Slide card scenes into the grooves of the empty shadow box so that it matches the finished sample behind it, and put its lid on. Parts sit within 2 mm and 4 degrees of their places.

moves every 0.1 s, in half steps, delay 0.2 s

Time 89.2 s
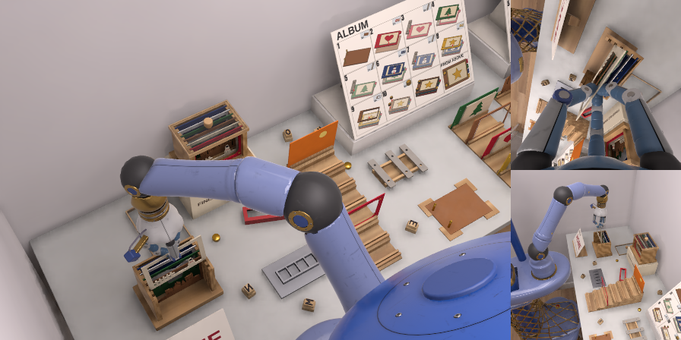C554 R455799415510599494447510584000t500493647i507506644m495506646e521715392

R498502499
R496502499
R496504499
hold
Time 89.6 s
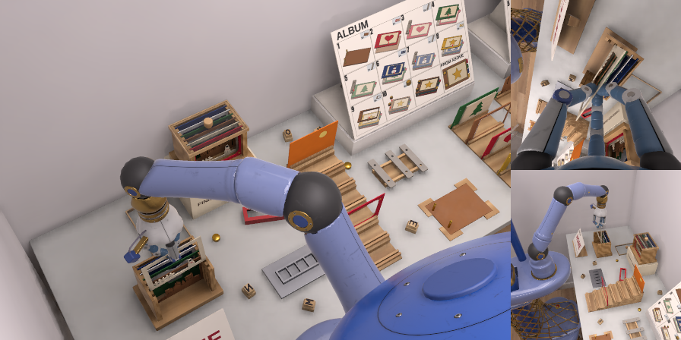C554 R454800415510599494447510584000t500493647i507506644m495506646e520715392

R503504499
R502504501499500502500
R502504501
R502504501
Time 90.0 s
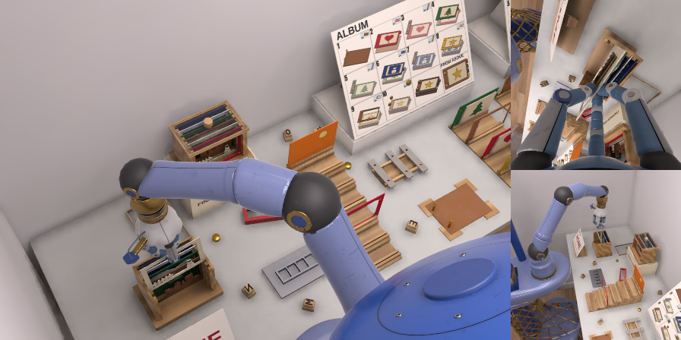C554 R454801415510599494447510584000t500493647i507506644m495506646e520715392

R502504501
R502506501499500502500
R504510501497500503500
R506510502497500503500
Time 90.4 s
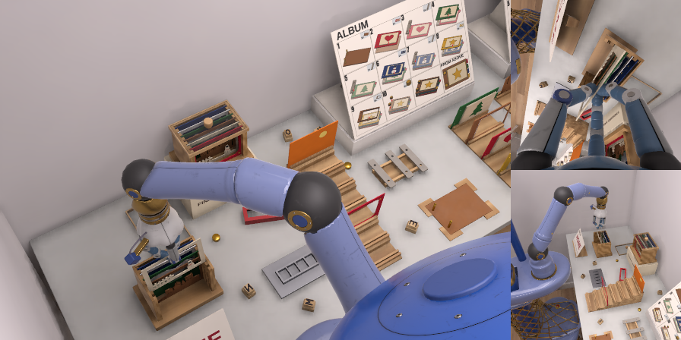C554 R454802415509599494447510584000t500493647i507506644m495506646e520715392

R505510504499500504500
R503508503499500504500
R503508503499500504500
R503510503499500504500
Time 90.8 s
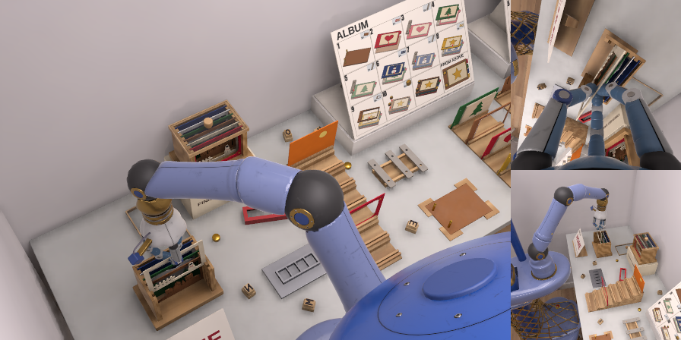C554 R455804416506600493447510584000t500493647i507506644m495506646e522715393

R504510501
R502510501
R500512500
R500512500
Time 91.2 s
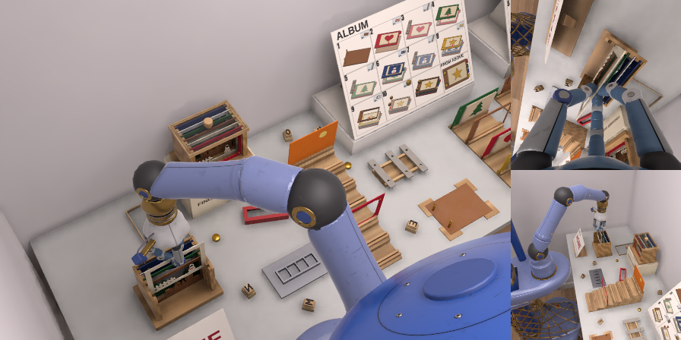C554 R456806416504600492446509584000t500493647i507506644m495506646e522715394

R500510500
R500512500
R500512500
R500512500
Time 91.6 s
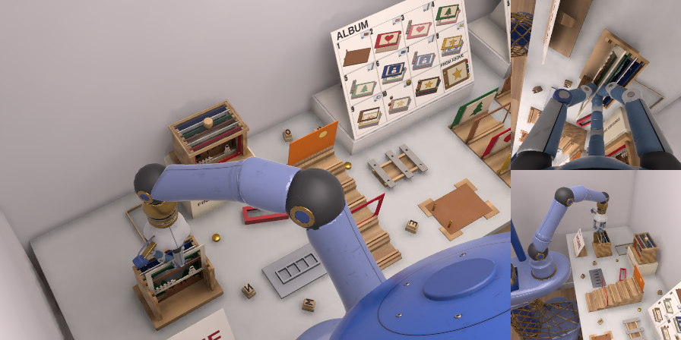C554 R456809416504600492446509584000t500493647i507506644m495506646e521715394

R500510500
R500510500
R501510498
R501510498
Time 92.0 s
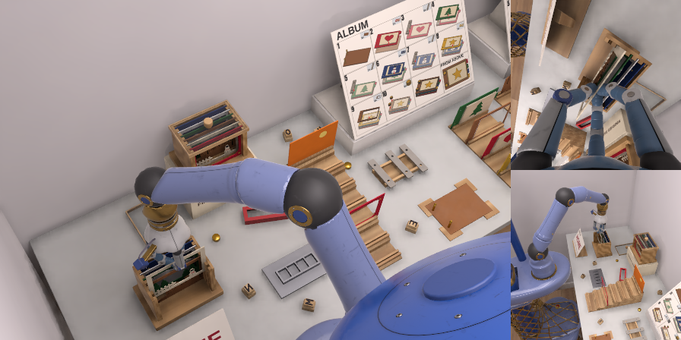C554 R455811416504600492446509584000t500493647i507506644m495506646e521716395

R498510499
R500512500
R500512500
R500510500
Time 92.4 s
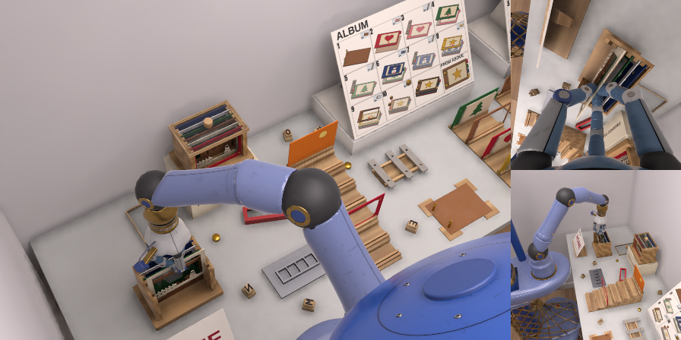C554 R455814416504600492446509584000t500493647i507506644m495506646e520717395

R501510498
R500510500
R500510500
R500512500
